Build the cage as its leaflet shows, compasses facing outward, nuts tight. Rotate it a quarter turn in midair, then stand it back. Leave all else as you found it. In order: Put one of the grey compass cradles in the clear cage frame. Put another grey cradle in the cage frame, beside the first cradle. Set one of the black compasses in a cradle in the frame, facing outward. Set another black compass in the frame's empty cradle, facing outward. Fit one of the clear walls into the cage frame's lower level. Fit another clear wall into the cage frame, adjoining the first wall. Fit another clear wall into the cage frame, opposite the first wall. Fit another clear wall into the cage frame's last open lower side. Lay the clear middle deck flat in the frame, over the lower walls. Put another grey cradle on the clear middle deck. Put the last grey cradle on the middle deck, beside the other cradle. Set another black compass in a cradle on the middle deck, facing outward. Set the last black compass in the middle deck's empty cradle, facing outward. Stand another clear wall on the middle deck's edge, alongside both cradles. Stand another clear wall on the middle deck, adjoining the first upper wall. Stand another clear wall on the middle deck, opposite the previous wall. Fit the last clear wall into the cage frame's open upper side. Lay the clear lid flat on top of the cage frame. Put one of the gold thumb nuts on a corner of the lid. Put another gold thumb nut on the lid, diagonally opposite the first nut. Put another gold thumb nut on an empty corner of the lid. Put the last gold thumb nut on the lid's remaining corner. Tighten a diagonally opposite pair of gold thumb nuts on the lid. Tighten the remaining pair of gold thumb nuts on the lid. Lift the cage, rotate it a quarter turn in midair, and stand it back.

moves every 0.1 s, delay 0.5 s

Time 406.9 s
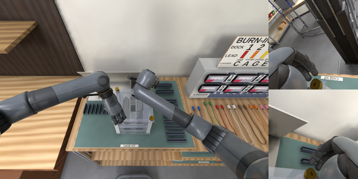C551 R522645369500600501548499588035t517521624i526573624m506573625r485573621e571606280 L473644321500600501437499578035t516480624i526428624m506428625r485427621e396577286 E499552

R501487497500482500500e522493499 L501498500
R501484497500477500500 L501489500500499500500
R501481496500473500500 L500481501500497500500
R501479495500471500500 L500482504500490500500
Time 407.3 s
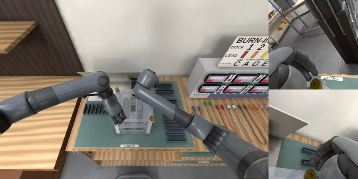C551 R522644369500600501544499590035t517521624i526573624m506573625r485573621e572605280 L473644321500600501437500578035t516480624i526428624m506428625r485427621e396577286 E499552

R501479495500471500500 L499488508500483500500e491492495
R501480496500471500500 L499494511500478500500
R500480496500471500500 L499496514500474500500
R500479496499470500500 L500497514500472500500
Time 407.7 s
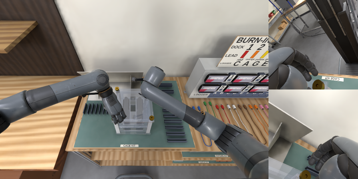C551 R522638367500600501515499599035t517521624i526573624m506573625r485573621e580602279 L473641322500600501436500577035t516480624i526428624m506428625r485427621e396576286 E499552

R500480495499471500500 L500498514500472499500
R501482494500471501500 L500498514501471499500
R501484493500471501500 L499499514501471500500
R500487491499471500500 L499498514500471500500
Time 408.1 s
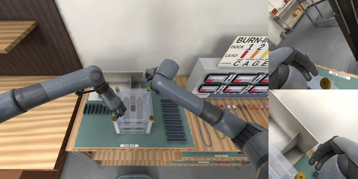C551 R522629365501600501471500596035t517521624i526573624m506573625r485573621e591596278 L473636326500600501418499557035t516480624i526428624m506428625r485427621e392573284 E499552

R500491489499471500500 L500498514500471500500
R500494487499470500500 L500499515501471500500
R500498485499470500500 L500499514501472500500
R500501484500471500500 L500498514500471500500
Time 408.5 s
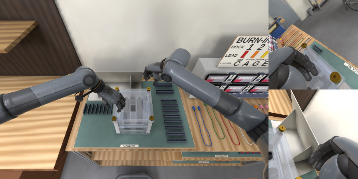C551 R522621363500600501432500574035t517521624i526573624m506573625r485573621e599588280 L473635332500600501401500516035t516480624i526428624m506428625r485427621e387572279 E499552

R500505481500471500500 L500498514500471500500
R500509479499470499500 L501499514501471500500
R500512477499470499500 L501499514501471500500
R500514476499471500500 L501498514501471500500
